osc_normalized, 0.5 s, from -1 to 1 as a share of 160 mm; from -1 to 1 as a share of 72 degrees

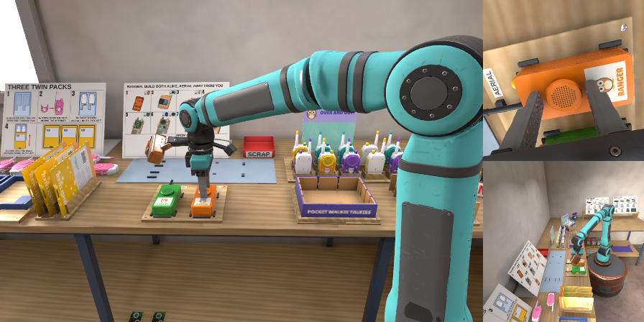R -90 589 52, 0 0 -100, -56 -83 0, 46. Base. Camera -413 -143 523, 47 77 -43, 85 -53 -2

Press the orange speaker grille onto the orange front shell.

[-0.015, -0.018, 0.179, 0.005, 0.002, 0.000, -0.01, 0.000, 0.000, 0.000]
